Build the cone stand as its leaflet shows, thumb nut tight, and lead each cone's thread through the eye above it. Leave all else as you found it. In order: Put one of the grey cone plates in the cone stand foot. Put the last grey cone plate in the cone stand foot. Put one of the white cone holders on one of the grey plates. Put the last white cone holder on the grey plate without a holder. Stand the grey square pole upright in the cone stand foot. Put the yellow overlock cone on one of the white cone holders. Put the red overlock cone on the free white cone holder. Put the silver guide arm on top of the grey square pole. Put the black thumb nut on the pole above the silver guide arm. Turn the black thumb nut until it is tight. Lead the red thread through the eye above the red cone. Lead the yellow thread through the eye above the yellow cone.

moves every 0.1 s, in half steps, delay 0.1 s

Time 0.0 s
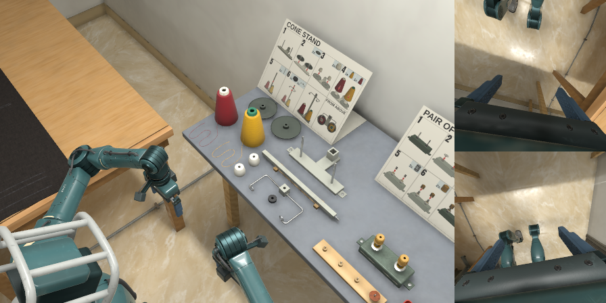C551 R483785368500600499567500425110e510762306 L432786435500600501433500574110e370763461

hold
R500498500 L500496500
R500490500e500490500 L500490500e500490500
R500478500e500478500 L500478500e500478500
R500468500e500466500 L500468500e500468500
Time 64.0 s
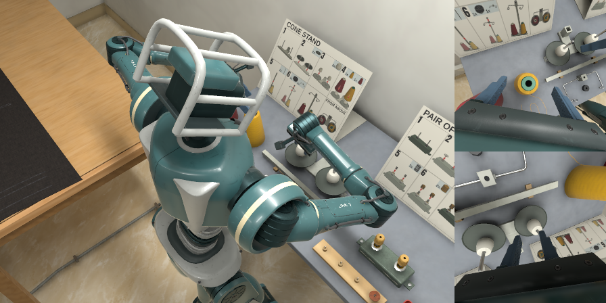C551 R542786480504593537449470580036e574740395 L500771520547588503505500400092e401713529

R498518454501582560500
R498516454496582560500e490538429
R500516453490580562500
R498514454486578562500
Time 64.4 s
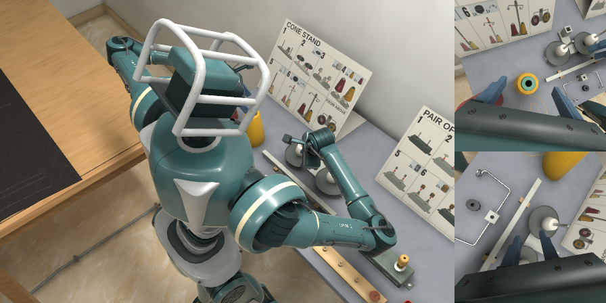C551 R542790470486591540519463591036e572750379 L500771520547588503505500400092e401713529

R498514454485574560500
R500514461486568555500
R499510470490552541500
R500506481491534528500
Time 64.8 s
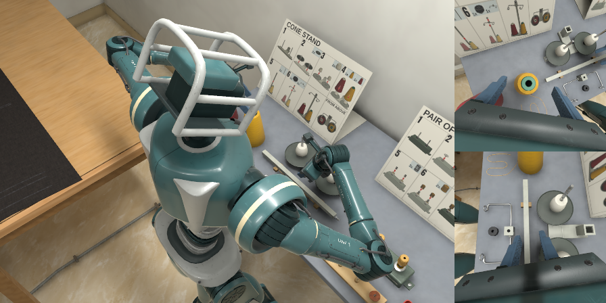C551 R542793461470586542572491569036e568756366 L500771520547588503505500400092e401713529

R499504491497516514500
R501502497499506505500
hold
hold
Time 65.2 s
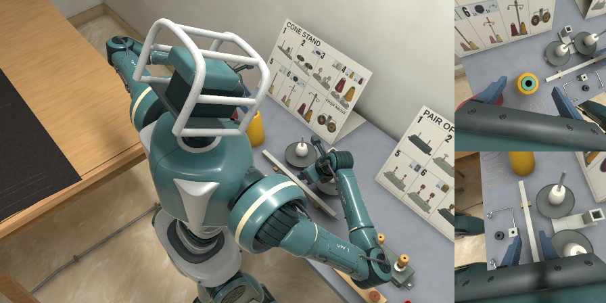C551 R541793459467584543580500560036e566758362 L500771520547588503505500400092e401713529

R500524500500500500494
R499548498
R497570499
R498576501
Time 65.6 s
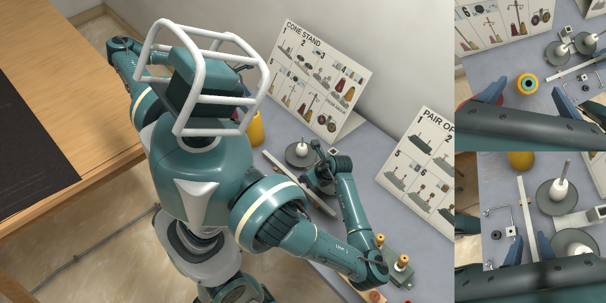C551 R541800459467584543580501560030e565759361 L500771520547588503505500400092e401713529

R500564500
R502544499
R502530499
R500524500
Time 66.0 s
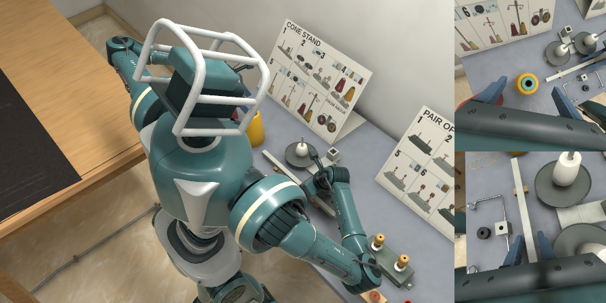C551 R541812459467584543580501560030e561763361 L500771520547588503505500400092e401713529

R500514500
hold
hold
R500500500500500500477
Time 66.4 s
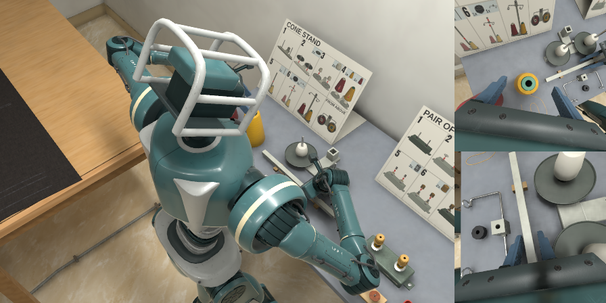C551 R541815459467584543580500560030e560764361 L500771520547588503505500400092e401713529

hold
hold
hold
hold
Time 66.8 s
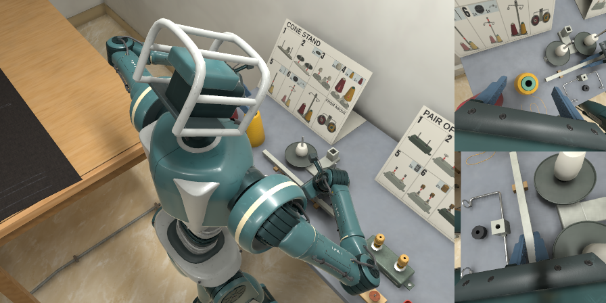C551 R541815459467584543580500560016e560764361 L500771520547588503505500400092e401713529

hold
R500474500e513488499 L505528501
R500446500 L510556501
R500416500501498497500 L510566501
R502400496500494496500 L509560499
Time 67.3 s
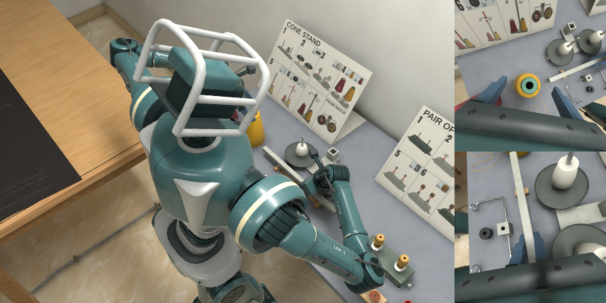C551 R541807459467584543580500560015e563762361 L502779520547588503505500400092e403716530

R514396489495484491500 L504548500
R528402484490472483500 L502532499500500500460
R543412474485458471500 L500516500500500500460
R555422467483448464500 L500506500500500500460
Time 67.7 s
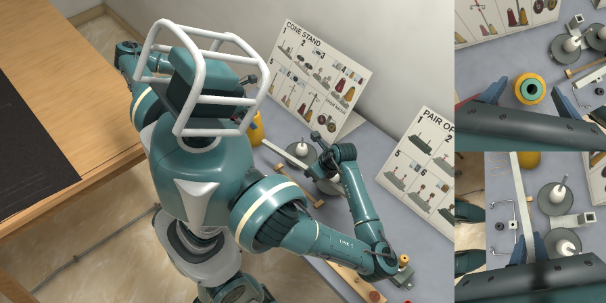C551 R545786456470589534570496571015e570754364 L503788520547588502505500400085e406720531

R562428463481442460500 L500500500500500500464
R565432464480440458500
R566436466482440457500
R567438467486440457500e530416503
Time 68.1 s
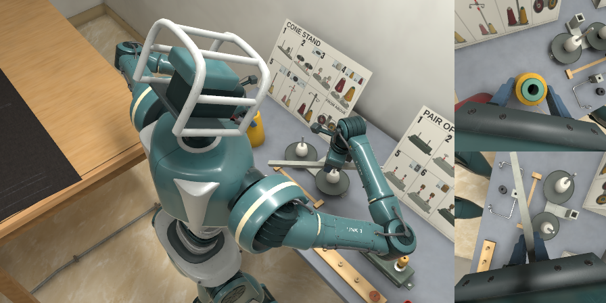C551 R558772449489599512532492594015e578739371 L503788520547588502505500400062e406720531

R565444468495440456500e524422479
R563450469505440457500e514444457
R557460471513440460500e504470432
R553464476520442463500e497476416
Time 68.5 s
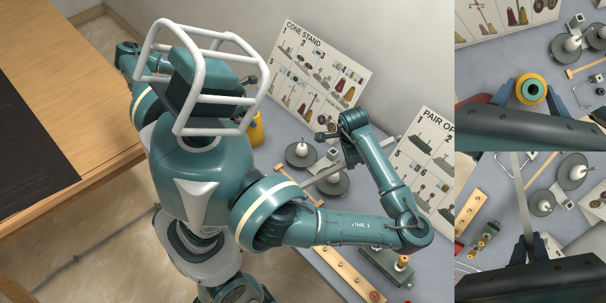C551 R572761442516598512486491599015e583725368 L503788520547588502505500400062e406720531

R547470477525442464500e485490397
R545472478528440465500e473494384
R542474477529440467500
R542472477529440467500
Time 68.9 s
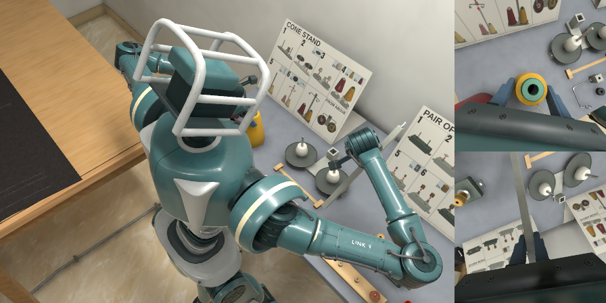C551 R581755438529589535447484583015e580722347 L503788520547588502505500400062e406720531

R541474478529440467500
R538474478529440467500
R533474478527446470500
R530474480524452474500
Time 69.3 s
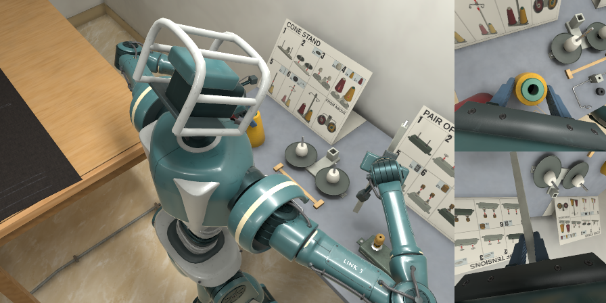C551 R590749433525569568411488544015e569716323 L503788520547588502505500400062e406720531

R526478485521458476500
R521482485517466478500
R514488489512478486500
hold
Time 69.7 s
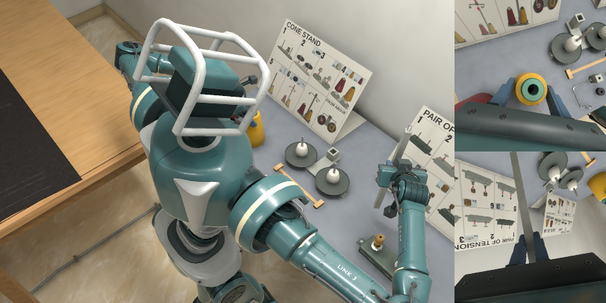C551 R595745430513555582401499517015e562711315 L503788520547588502505500400062e406720531

R500498500501496497500
hold
hold
hold
L500470500
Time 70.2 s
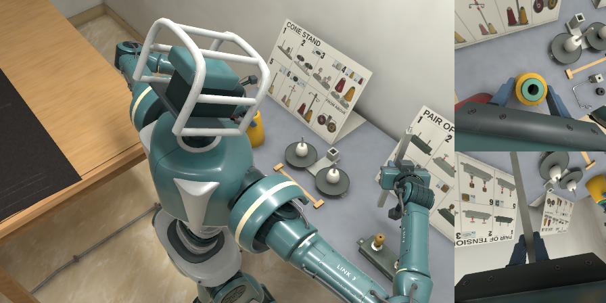C551 R595745429512554583401500514015e561711314 L503788520547588502505500400062e406720531

L501442495
L511428472
L526430445
L539442421
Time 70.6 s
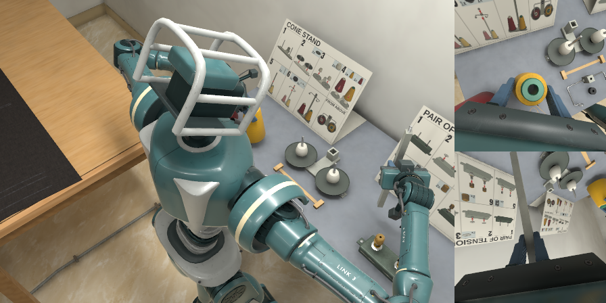C551 R595745429512554583401500514015e561711314 L504779518546589503505500400062e406718531

L544458406e586534523
L547466400e606542521
L548466401e620540515
L552466404e635538504
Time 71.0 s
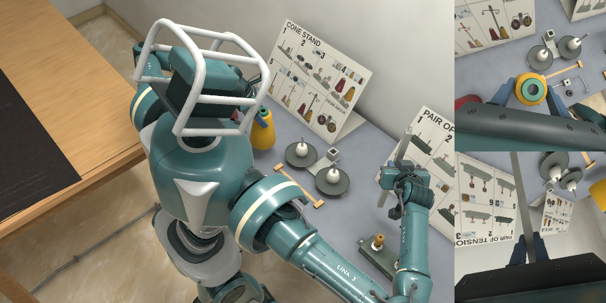C551 R595745429512554583401500514015e561711314 L513769500547588503506501400062e422725535

L559466407
L567468414498502501500
L577468422
L584470429
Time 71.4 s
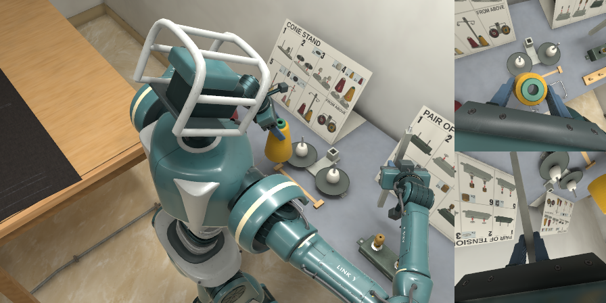C551 R595745429512554583401500514015e561711314 L526762481547588503505500400062e453732534

L589470435
L594470442
L597472447499500498500
L593480465
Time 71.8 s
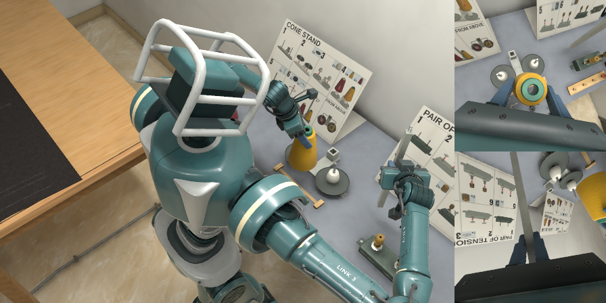C551 R596745429512554583401500514015e561711314 L545756467546589503505500400062e479730524

L587488486
L572496504
L557500513
L532500511
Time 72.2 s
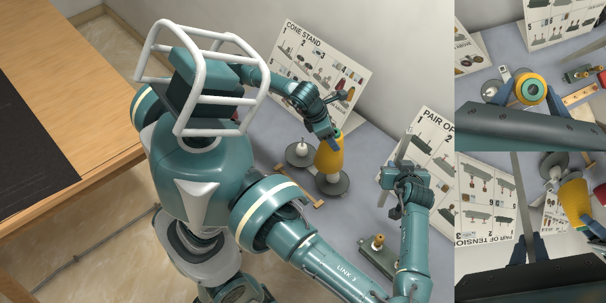C551 R596745429512554583401500514015e561711314 L563754463546589503505500400062e491727515

hold
hold
hold
hold
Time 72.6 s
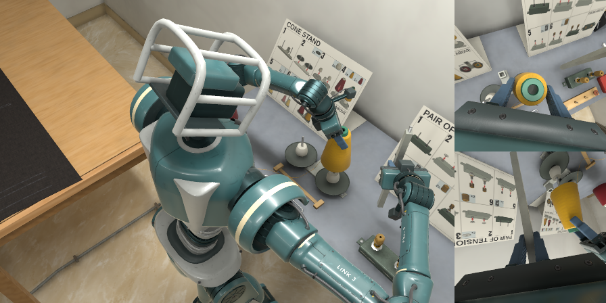C551 R595745429512554583401500514015e561711314 L567754464547588503505500400062e492727514

hold
hold
hold
hold
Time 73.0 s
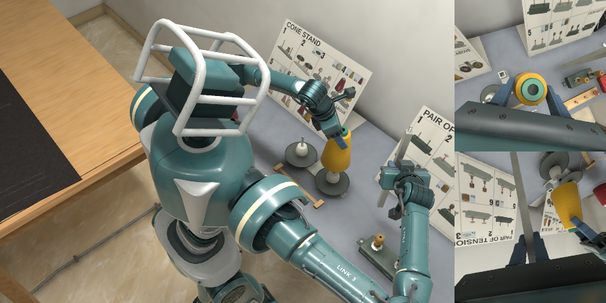C551 R596745429512554583401500514015e561711314 L567754464547588502505500400062e492727515

hold
hold
hold
hold
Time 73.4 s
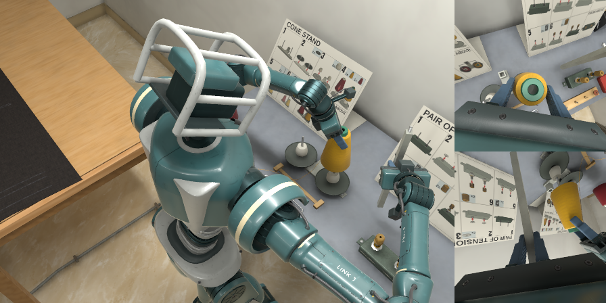C551 R596745429512554583401500514015e561711314 L567754464547588502505500400062e492727515

hold
hold
L503514505503500498500
L505532509505500497500
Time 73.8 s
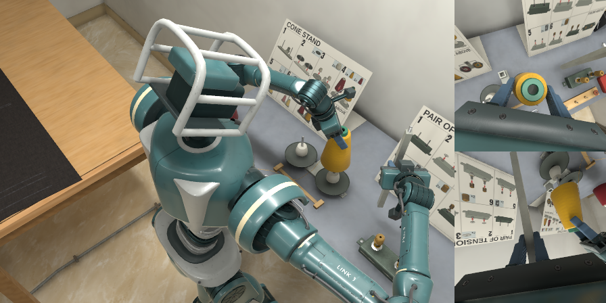C551 R596745429512554583401500514015e561711314 L567754464547588503505500400062e492727515

L504552507
L502562503
L498570501
L498568501
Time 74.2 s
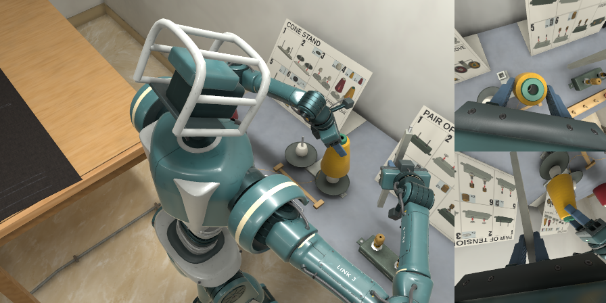C551 R596745429512554583401500514015e561711314 L568766466548588504505502400062e490732515

L500562500
L500552500
L499536498
L499522498
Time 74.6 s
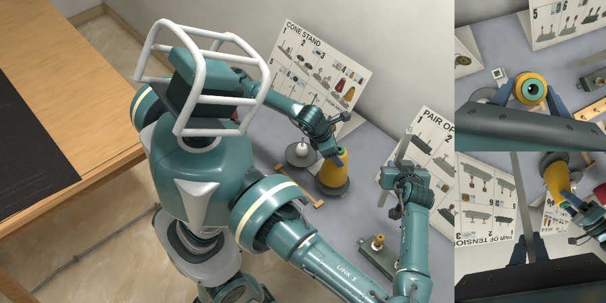C551 R596745429512554583401500514015e561711314 L568779466548588504505502400062e487738514

L500510500
hold
hold
hold
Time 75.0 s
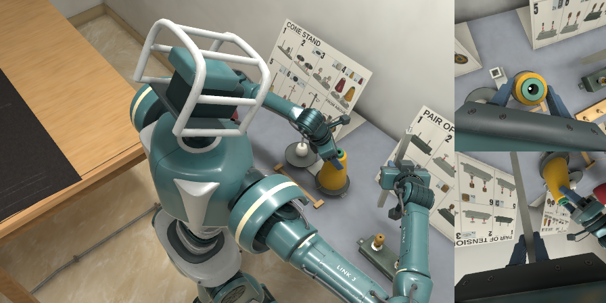C551 R596745429512554583401500514015e561711314 L568781465548588504505502400062e487740513

hold
hold
hold
hold
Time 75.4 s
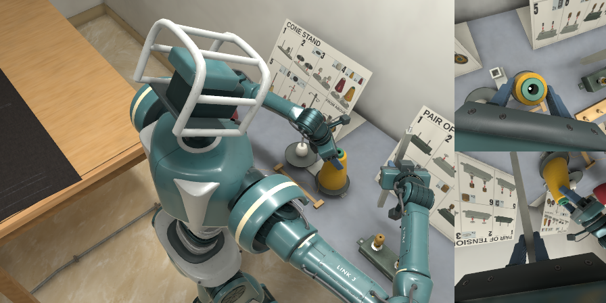C551 R595745429512554583401500514015e561711314 L568781465548588504505502400062e487740513

hold
hold
hold
hold
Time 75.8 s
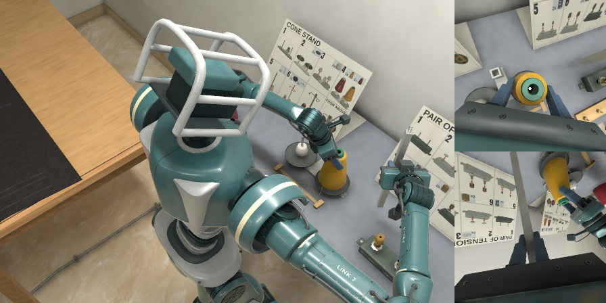C551 R595745429512554583401500514015e561711314 L568781465548588504505502400062e487740513

hold
hold
hold
L500498500502500499524
hold
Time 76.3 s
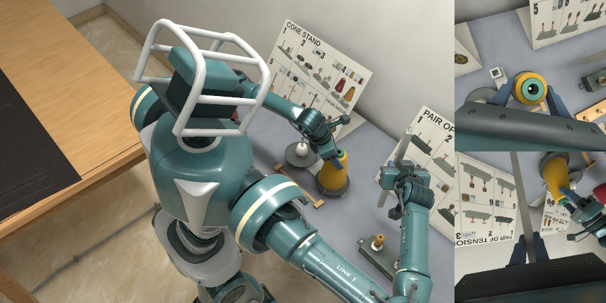C551 R595745429512554583401500514015e561711314 L568781465548588504505502400062e487740513

hold
hold
hold
hold
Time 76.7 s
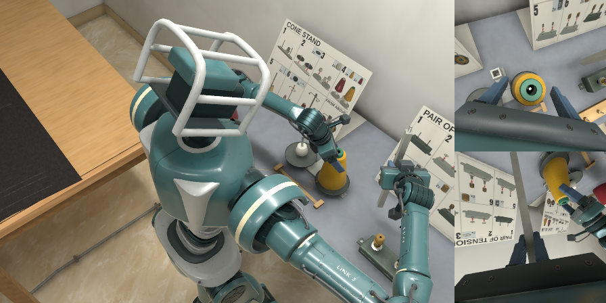C551 R595745429512554583401500514015e561711314 L568781466548587505505503400086e487740513

L497498499
L493478500
L486454504500498500506
L466442520500492500500
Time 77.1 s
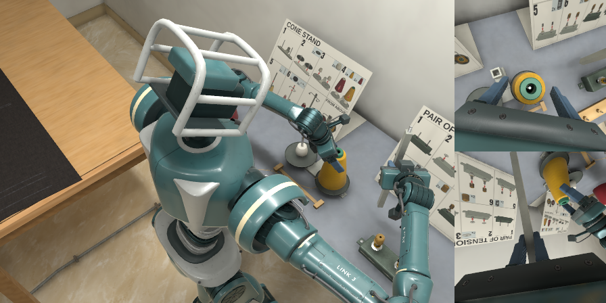C551 R595745429512554583401500514015e561711314 L567779465548587505505503400086e487739514

L443448541499484503500
L430468562498478501500
L423490574498472501500
L420504580500470500500
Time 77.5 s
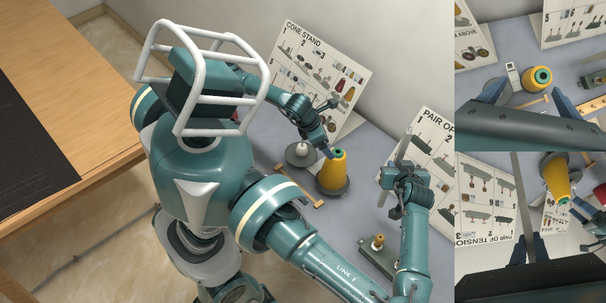C551 R595745429512554583401500514015e561711314 L557769473548588509515502401092e480735521

L420506580501470502500
L420504580499470503500
L420504580498470501500e409486535
L418504581500470500500
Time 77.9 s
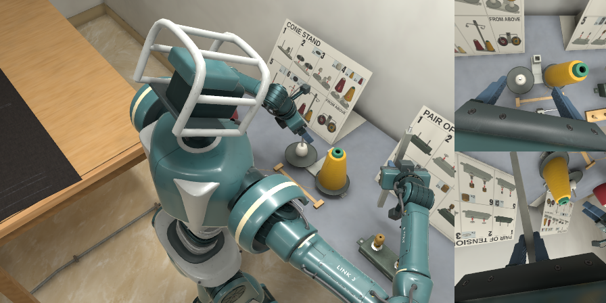C551 R595745429512554583401500514015e561711314 L540769489544588518536501407092e463736530

L417504580501470502500
L419504579499470503500
L420502577498470501500
L420502577500470500500
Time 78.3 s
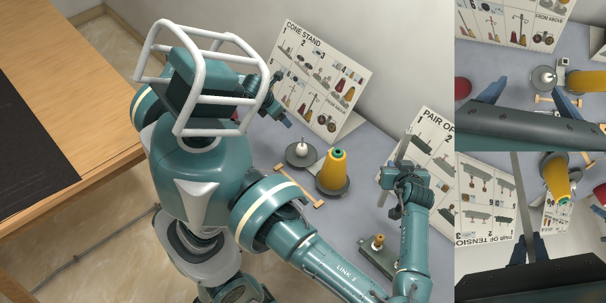C551 R595745429512554583401500514015e561711314 L525770504540588526553501415092e442732535

L419502579500470500500
L419504579498470501500
L419504579498470501500
L419502579500470500500
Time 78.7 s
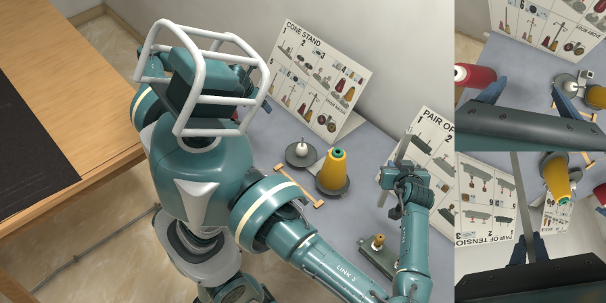C551 R595745429512554583401500514015e561711314 L505770523533588534572500431092e419725535

L419502579500470500500
L420502577500470500500
L425502573500472500500
L437502558500478500500
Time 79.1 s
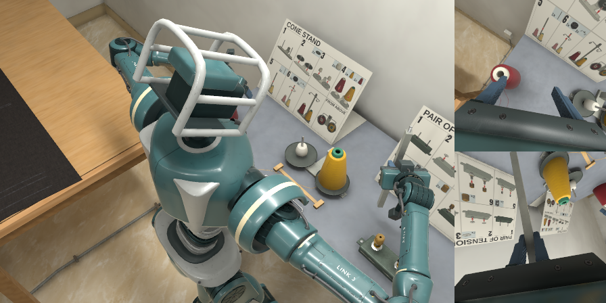C551 R595745429512554583401500514015e561711314 L488771539525588540586500448092e401714529

L452502545498484501500
L473500525498490501500
hold
hold
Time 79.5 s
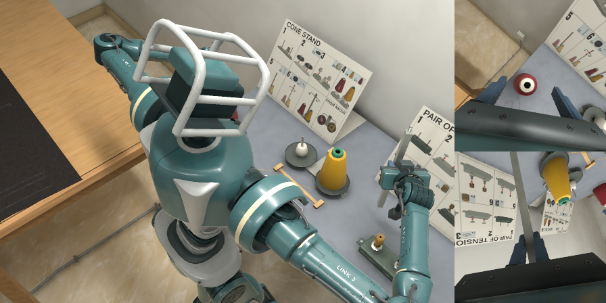C551 R595745429512554583401500514015e561711314 L477771549519588542591499460092e394707525

hold
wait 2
L500502500
hold
hold
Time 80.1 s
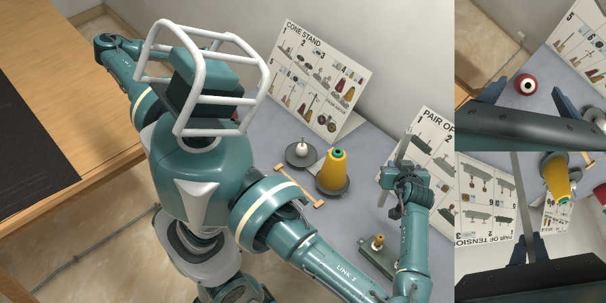C551 R595745429512554583401500514015e561711314 L477771549519588543592500460092e394707525

hold
L500528500
L501556502
L504568502
L502562503
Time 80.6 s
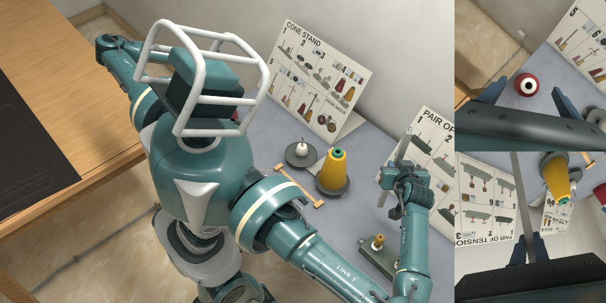C551 R595745429512554583401500514015e561711314 L477775549519589542591500460092e395709526

L500548500
L500532500
L500516500
hold
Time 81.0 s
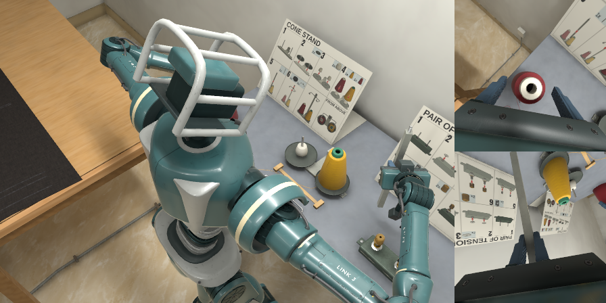C551 R595745429512554583401500514015e561711314 L478787549519588543591500460092e397712527

hold
L500498500500500500460
L500498500500500500460
L500500500500500500460
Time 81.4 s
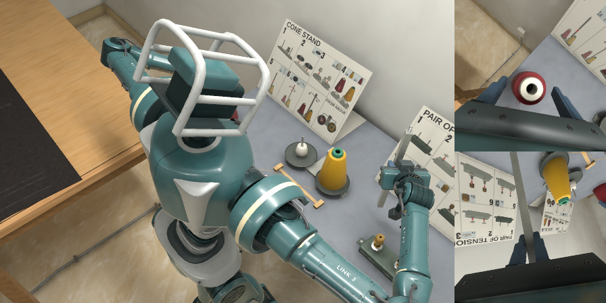C551 R595745429512554583401500514015e561711314 L478788549519588543591500460086e398713527

L500500500500500500468
hold
hold
hold
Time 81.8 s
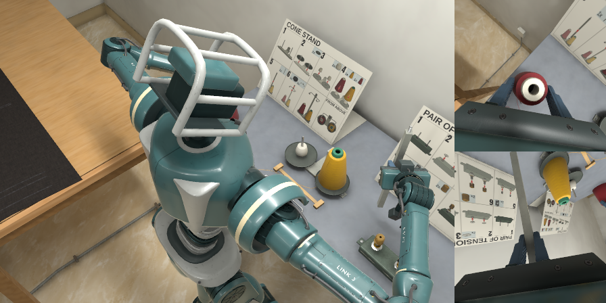C551 R595745429512554583401500514015e561711314 L478788549519588543591500460063e398713527

hold
L500472500
L501442497
L510416494
L523410480
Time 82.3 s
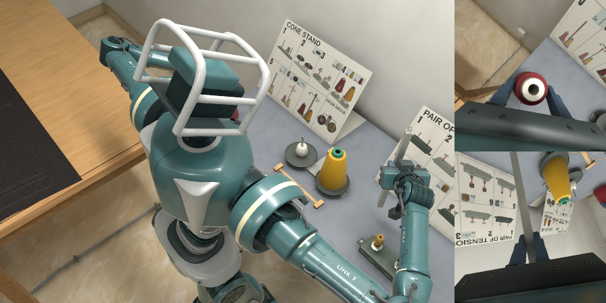C551 R595745429512554583401500514015e561711314 L478782549519589542592500460063e396711527

L548426462
L569450443e570544535
L583464432e599554541
L586466430e617552537
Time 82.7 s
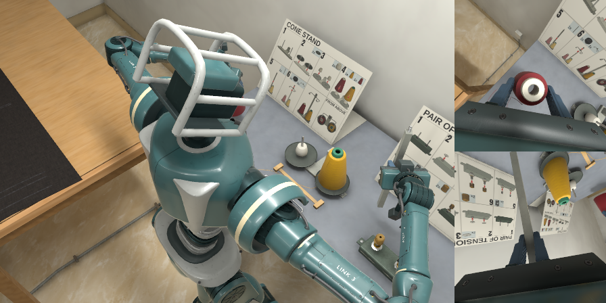C551 R595745429512554583401500514015e561711314 L487768542519589542592500460063e403714530

L585470431e624548529
L583472432e631538517
L584472429500502500500e635528508
L585472428e634502502
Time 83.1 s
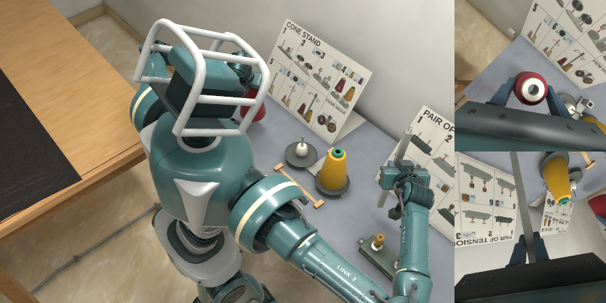C551 R595745429512554583401500514015e561711314 L505761527519588543592500460063e429724537

L584470429e628470496
L584470429e620444491
L580474431e611434483
L578478435e604434471
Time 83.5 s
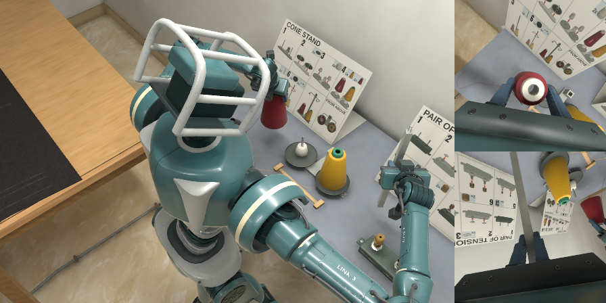C551 R595745429512554583401500514015e561711314 L523756513519588543591500460063e456720536

L571488439e588438469
Re498504501 L565498445500500500500e576448464
L554502454e563462465
L541500464e547476470
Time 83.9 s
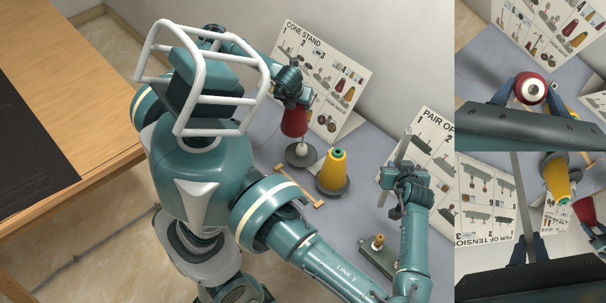C551 R596745429512554583401500514015e561711314 L539753500519588543592500460063e476707529

Re500498500 L521502481
L508500493
hold
hold
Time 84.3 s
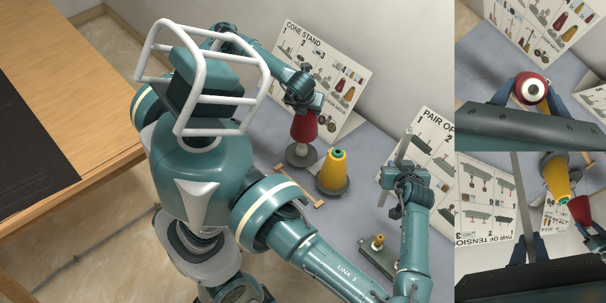C551 R596745429512554583401500514015e561711314 L545754495519588543592500460063e483704525

hold
hold
hold
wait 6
L497514499
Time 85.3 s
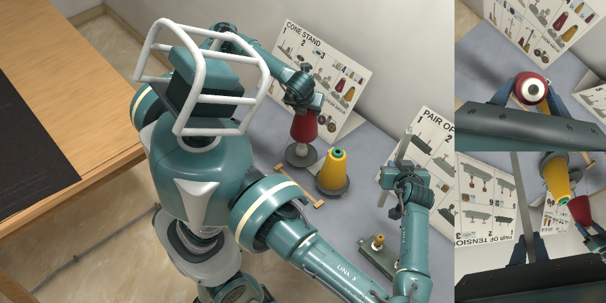C551 R595745429512554583401500514015e561711314 L545754495519588543592500460063e483704525

L497532499
L497552499
L500564500
L500570500
